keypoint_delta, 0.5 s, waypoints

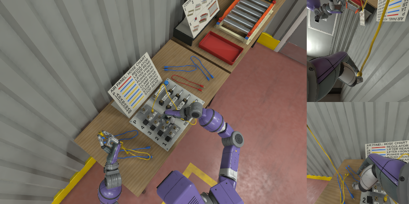R 33 1221 427, -46 73 -51, -74 0 67, 14, tips 15 26 124, 15 67 125, 6 44 74, -10 40 66. L -265 988 298, -60 -54 59, -70 0 -71, 1, tips 16 -36 124, 16 -59 125, 7 -45 63, -10 -43 55. Base. Camera 2370, -2 90 43, 100 2 0

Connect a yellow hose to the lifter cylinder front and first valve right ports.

R483514499495500504502500498t500500500i500500500m500500501r500500499 L493474502504493497497493491t504466483i507533482m500500500r500501500 B500500500
